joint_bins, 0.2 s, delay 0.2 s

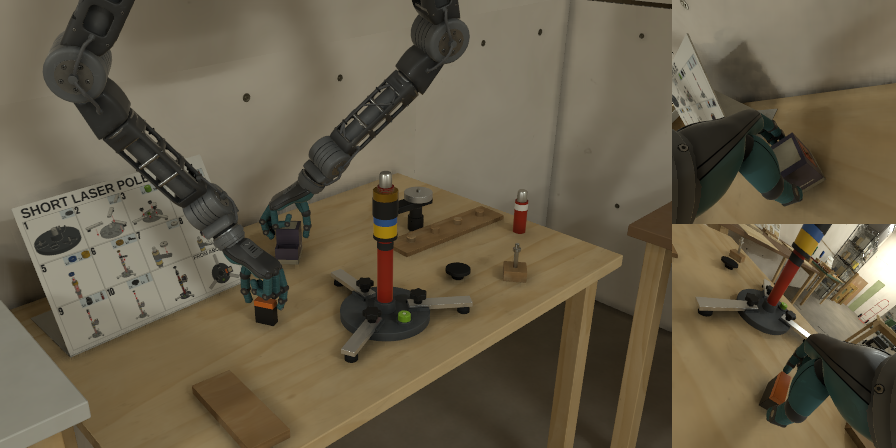R joints -32 27 -54 75 -90 -28 108, 27 -127 52, 0 0 -100, 89 46 0, 37, tips 15 10 125, 15 82 125, 6 43 74, -10 40 66. L joints -3 27 -107 74 26 -19 -54, -177 80 63, 0 0 -100, 69 72 0, 66, tips 15 -6 125, 24 -87 126, 6 -87 125, -10 -40 66. Torso joints 636. Base. Camera 1100 -794 805, -71 56 -42, 63 77 -2

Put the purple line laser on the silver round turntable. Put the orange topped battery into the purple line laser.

128 128 128 128 128 128 128 77 128 129 128 128 126 128 128 128 128 128 128 128 128 128 128 128 128 128 128 143 128 126 128 128 130 128 128 131 128 128 128 128 128 128 128 128
